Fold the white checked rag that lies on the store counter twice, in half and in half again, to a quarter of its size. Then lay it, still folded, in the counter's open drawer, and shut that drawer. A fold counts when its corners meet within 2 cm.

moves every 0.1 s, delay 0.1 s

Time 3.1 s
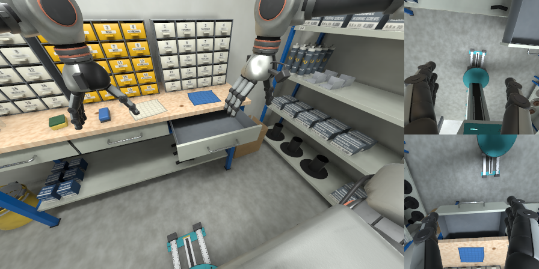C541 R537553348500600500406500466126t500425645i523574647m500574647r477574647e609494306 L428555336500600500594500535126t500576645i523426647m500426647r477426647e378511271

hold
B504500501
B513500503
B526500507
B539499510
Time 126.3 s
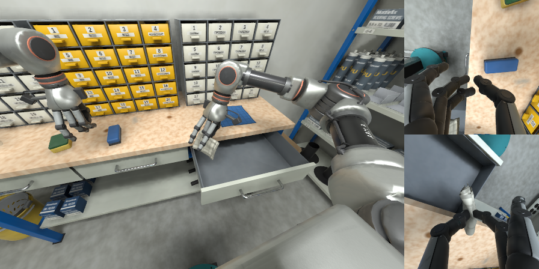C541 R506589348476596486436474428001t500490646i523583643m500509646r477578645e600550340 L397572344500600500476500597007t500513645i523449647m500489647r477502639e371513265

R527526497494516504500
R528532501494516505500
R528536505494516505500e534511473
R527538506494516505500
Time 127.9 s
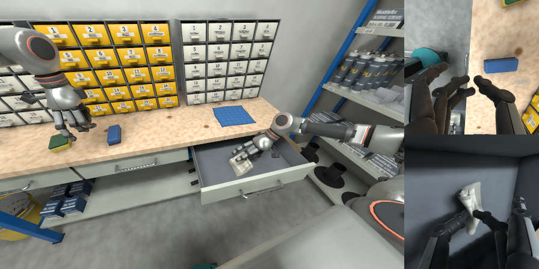C541 R556633355450586487417449479001t500490646i523583643m500509646r477578645e639560303 L397572344500600500476500597007t500513645i523449647m500489647r477502639e371513265

R522512506503500488500
R521511506503500487500
R520510505503501487500
R513506503502500492500
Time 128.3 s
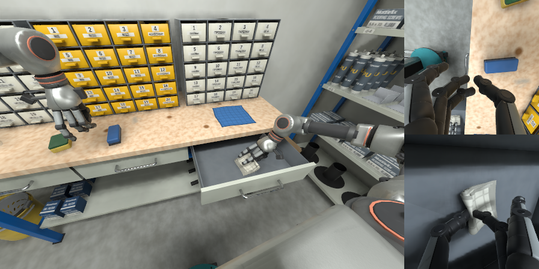C541 R567639358465593491410464477001t500490646i523583643m500509646r477578645e639560303 L397572344500600500476500597007t500513645i523449647m500489647r477502639e371513265

R504502501501500497500
R500500500
hold
R500500500t500507496m500501500
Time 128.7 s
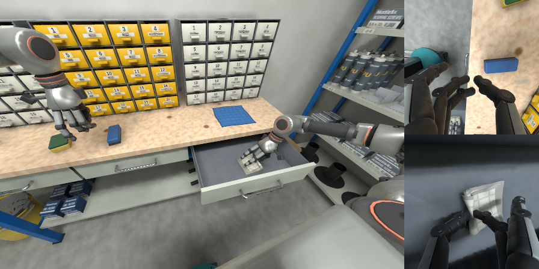C541 R570640359472596493407471477001t500490646i523583643m500509646r477578645e639560303 L397572344500600500476500597007t500513645i523449647m500489647r477502639e371513265

Rt500512494m500503500
Rm500503500
Rt500512494m500503500
Rt500511493m500503499
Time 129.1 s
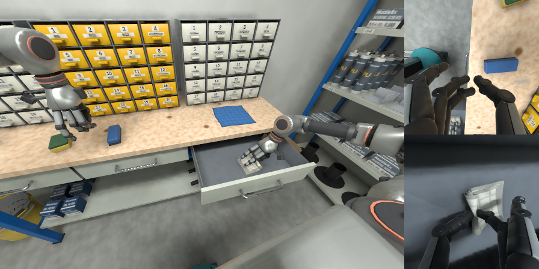C541 R570640359472596493407471477001t500498642i523583643m500517647r477578645e639560303 L397572344500600500476500597007t500513645i523449647m500489647r477502639e371513265

Rt500511493m500501499
Rt500511493
Rt500509493
Rt500507493
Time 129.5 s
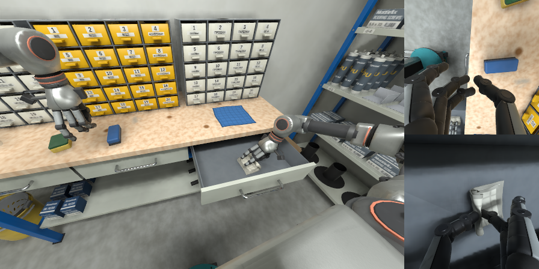C541 R570640359472596493407471477000t500506637i523583643m500521647r477578645e639560303 L397572344500600500476500597007t500513645i523449647m500489647r477502639e371513265

Rt500505495
Rt500504496
hold
hold
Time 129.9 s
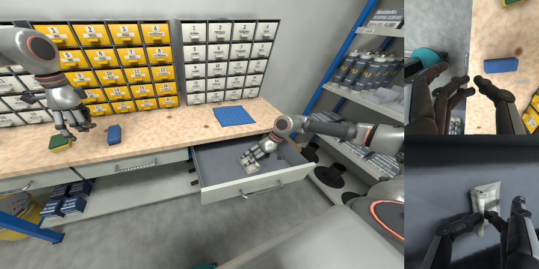C541 R570640359472596493407471477000t500510632i523583643m500521647r477578645e639560303 L397572344500600500476500597007t500513645i523449647m500489647r477502639e371513265

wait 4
Rt500491506
Rt500490507
Rt500490507
Rt500489507
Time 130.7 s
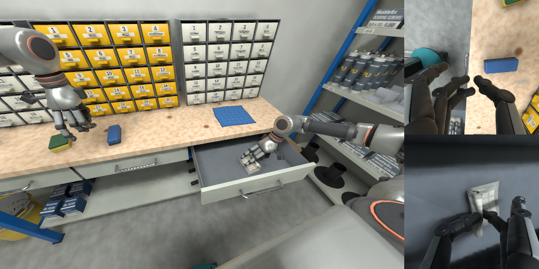C541 R570640359472596493407471477000t500506635i523583643m500520647r477578645e639560303 L397572344500600500476500597007t500513645i523449647m500489647r477502639e371513265

Rt500489506
Rt500489505
Rt500490504
Rt500491503
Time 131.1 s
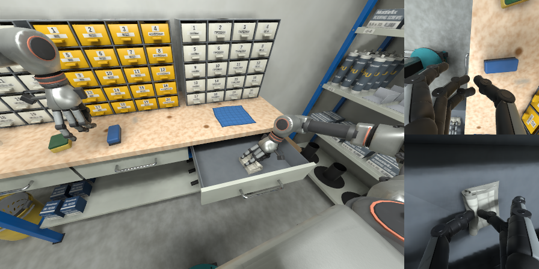C541 R570640359472596493407471477006t500494642i523583643m500518647r477578645e639560303 L397572344500600500476500597007t500513645i523449647m500489647r477502639e371513265

Rt500492502r500499500
Rt500492501
Rt500493501
Rt500492501
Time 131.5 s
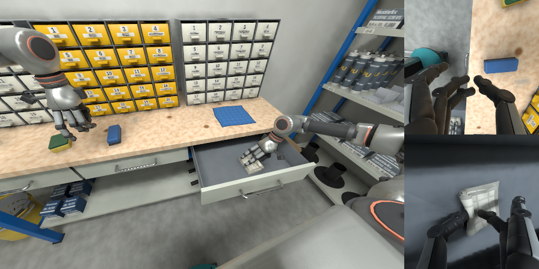C541 R570640359472596493407471477015t500485645i523583643m500518646r477577645e639560303 L397572344500600500476500597007t500513645i523449647m500489647r477502639e371513265

Rt500492501
Rt500492501
Rt500492500
Rt500493500
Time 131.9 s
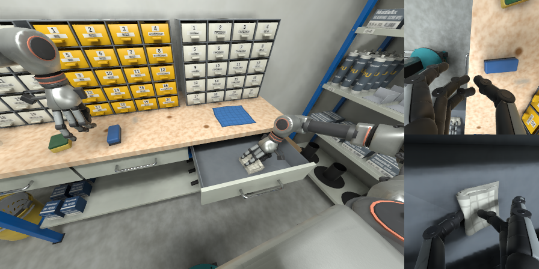C541 R570640359472596493407471477023t500477646i523583643m500518646r477577645e639560303 L397572344500600500476500597007t500513645i523449647m500489647r477502639e371513265

Rt500502499i500516488m500503500r500521488
R501500500t500500499i500517488m500507500r500520488
R502500500i500514489r500517489
R502499501r500511492
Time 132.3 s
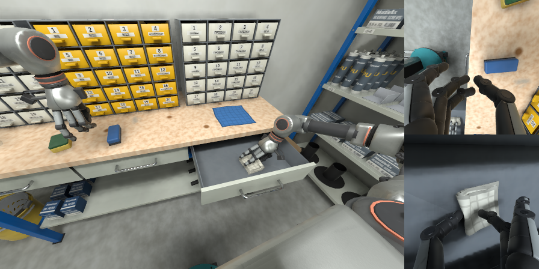C541 R570640359472596493407471477029t500474645i523594636m500522647r477594636e639560303 L397572344500600500476500597007t500513645i523449647m500489647r477502639e371513265

R502498501
R502494501t500499500
R502489500
R503481500500500499500
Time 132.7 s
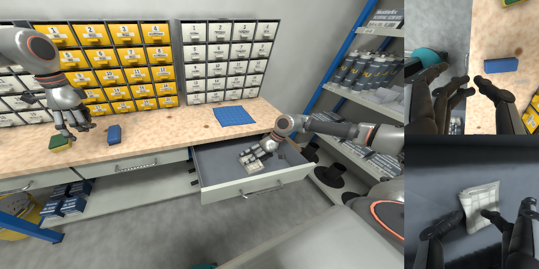C541 R571638359472596493407471477033t500474645i523595636m500525647r477603629e639559302 L397572344500600500476500597007t500513645i523449647m500489647r477502639e371513265

R504472500501500497500i500505496
R509462499505500493500
R515456497508500488500
R518455494509501485500i500504496
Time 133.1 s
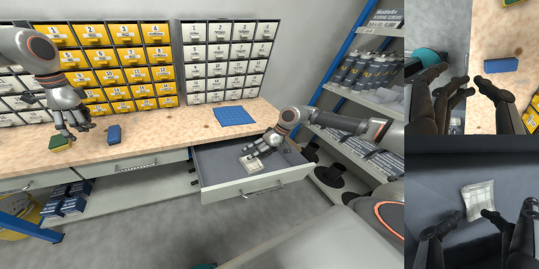C541 R574627359477597497406477476034t500473645i523597634m500525647r477603629e641557299 L397572344500600500476500597007t500513645i523449647m500489647r477502639e371513265

R519458491509501485500i500504496
R523469483509501491500
R528482474509500496500i500503498e518493453
R532492465509500500500e518496437
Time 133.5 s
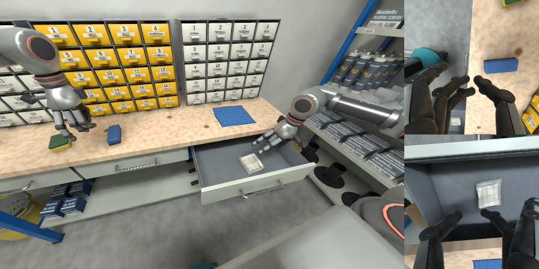C541 R585609353495599513403499475034t500473645i523599633m500525647r477603629e648552284 L397572344500600500476500597007t500513645i523449647m500489647r477502639e371513265

R534497460510500502500i500504496
R534500458510500502500i500502498
R534501457509500502500
R533501459509500503500e490503411
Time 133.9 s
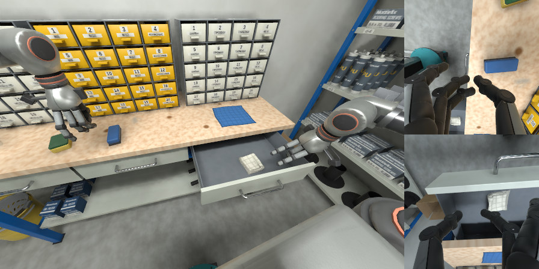C541 R599608336494596528403501475034t500473645i523602629m500525647r477603629e651550247 L397572344500600500476500597007t500513645i523449647m500489647r477502639e371513265

R531504462510500503500e481510416
R525514471509500503500e480514433
R516526481508500502500e481518452 Le500499499
R508537492508500502500e486519472
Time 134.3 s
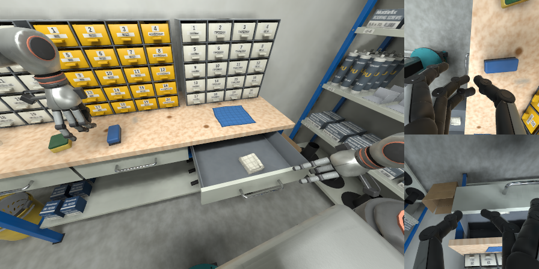C541 R610610323490591540403500475034t500473645i523602629m500525647r477603629e645554222 L397572344500600500476500597007t500513645i523449647m500489647r477502639e371513265

R503543499508500502500e494503486
R501546501508500502500e501487501 Le500503500
R500543500507500502500e505484509
R500526499504500501500e504490508
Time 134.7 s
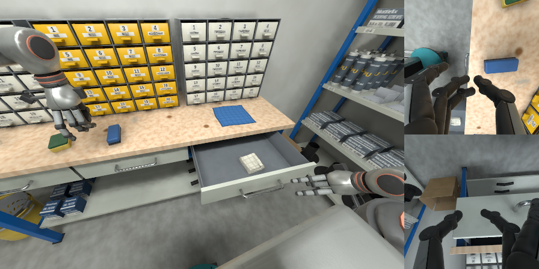C541 R612628321487585551403500475034t500473645i523602629m500525647r477603629e641555215 L397572344500600500476500597007t500513645i523449647m500489647r477502639e371513265

R500509499e502496504
Re501497502
hold
R500500502501500500500
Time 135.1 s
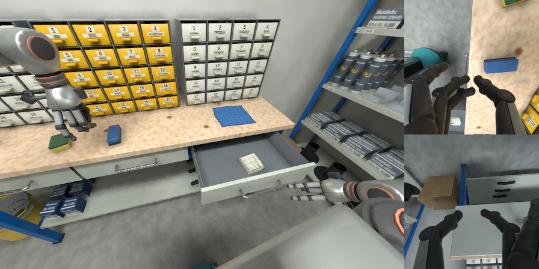C541 R612635321486583554403500475034t500473645i523602629m500525647r477603629e643553217 L397572344500600500476500597007t500513645i523449647m500489647r477502639e371514265

R498501509504500501500e503500507
R496502516508500502500e506496514
R496503519509500502500e507497516
R495502521509500502500e507504515
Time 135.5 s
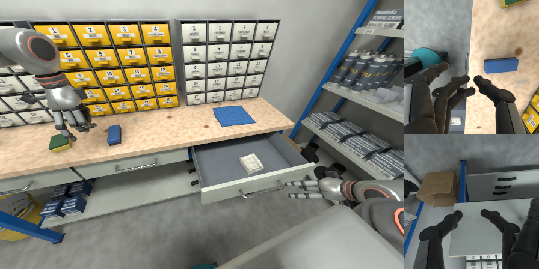C541 R611636326485578561403500475034t500473645i523602629m500525647r477603629e645552222 L397572344500600500476500597007t500513645i523449647m500489647r477502639e371514265

R493501526507500502500e506515518
R492501533505501502500e507524523
R490501539505501501500e507529527
R490501540504500501500e506526531
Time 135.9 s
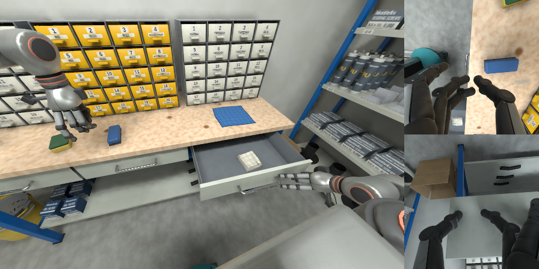C541 R609636337483572568403500476033t500474645i523602629m500525647r477603629e647558229 L397572344500600500476500597007t500513645i523449647m500489647r477502639e370514265

R490501540503500501500
R490501540504500501500
R490501540504500501500
R490501540503500501500
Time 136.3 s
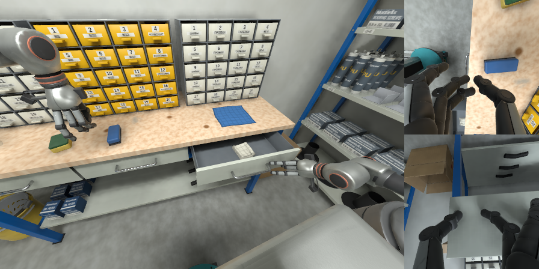C541 R604636354482567572403500476034t500473645i523602629m500525647r477603629e649568242 L397572344500600500476500597007t500513645i523449647m500489647r477502639e371514265

R490501540503500500500
R490501539504500500500
R490501538504499501500
R491501537503499501500e498495540
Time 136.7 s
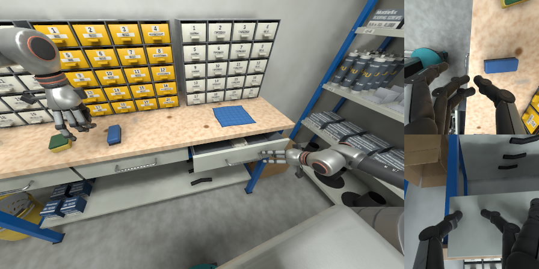C541 R600637371482563575403500476034t500473645i523602629m500525647r477603629e650572259 L397572344500600500476500597007t500513645i523449647m500489647r477502639e371514265

R493501530502500500500e498488537
R494500522e498483531
R495500518e497483528
R496500517e496486525
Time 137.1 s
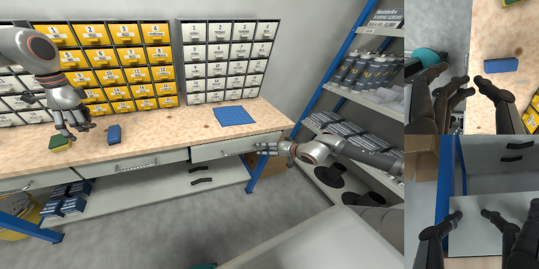C541 R597637384481560577403500476034t500473645i523602629m500525647r477603629e649568274 L397572344500600500476500597007t500513645i523449647m500489647r477502639e371513265

R497500512e497490517
Re499496506
hold
hold
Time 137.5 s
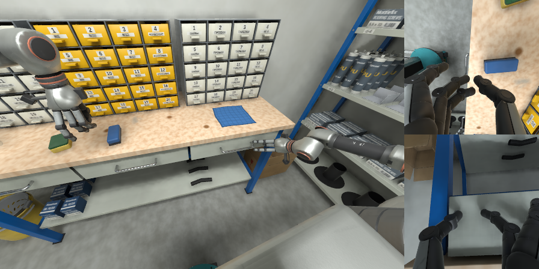C541 R596637389481560577403500476034t500473645i523602629m500525647r477603629e648564281 L397572344500600500476500597007t500513645i523449647m500489647r477502639e371514265

hold
R499500502
R499500504
R498500506e499493508
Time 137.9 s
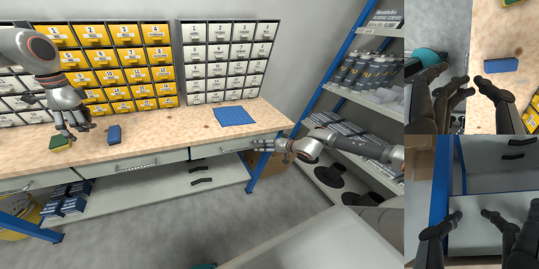C541 R596637389481561577403500476034t500473645i523602629m500525647r477603629e648564282 L397572344500600500476500597007t500513645i523449647m500489647r477502639e371514265

R498500506e498492510
R498501505e498495508
R499501505e498497507
R498501507e498494509
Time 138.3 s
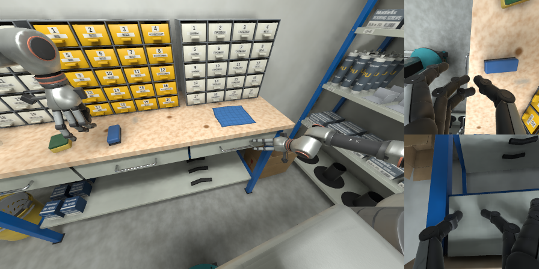C541 R595637391481561577403500476033t500474645i523602629m500525647r477603629e647562285 L397572344500600500476500597007t500513645i523449647m500489647r477502639e371514265

R497501508e497494511
R500501501e500502498
hold
Rt500499501
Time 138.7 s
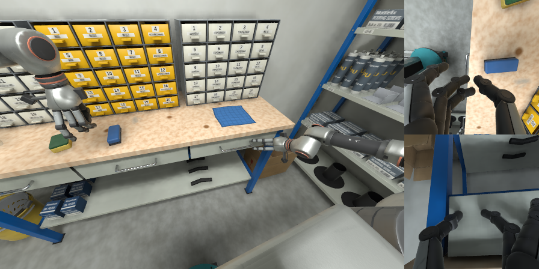C541 R595637391482561577403500477033t500474644i523602629m500525646r477603629e647561285 L397572344500600500476500597007t500513645i523449647m500489647r477502639e371514265

hold
Rt500498501
Rt500498501
R500498497499499501500t500494501m500504500 Lt500503500i500467494m500496500r500455513
R503493482497499500500t500486501m500510500e507498479 Lt500509500i500451484m500491500r500401495
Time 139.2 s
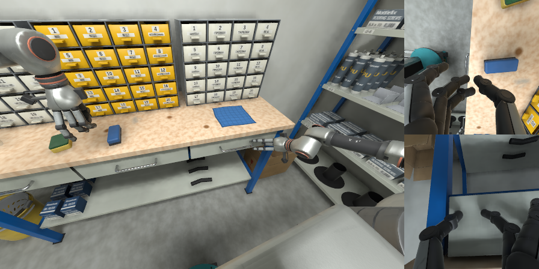C541 R595637391482561577403501476033t500474645i523602629m500525646r477603629e647562285 L397572344500600500476500597007t500513645i523449647m500489647r477502639e371514265

R508488467496499499500t500485500m500512500 Lt500514500i500460486m500486500
R510484460495499499500t500490499 Lt500518499i500477487m500483500r500441480
R510484460495499499500t500496499 Lt500519499i500490493m500481500r500479486
R510486461495500499500 Lt500515500
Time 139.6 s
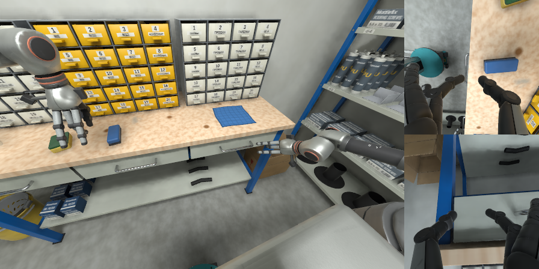C541 R598632379481565574403500475057t500461645i523602629m500536646r477603629e650561271 L397572344500600500476500597031t500524645i523402633m500476647r477409638e371514265

R508488467495500499500 Lt500510500m500491500r500493494
R504493481m500501500
R501498494
hold
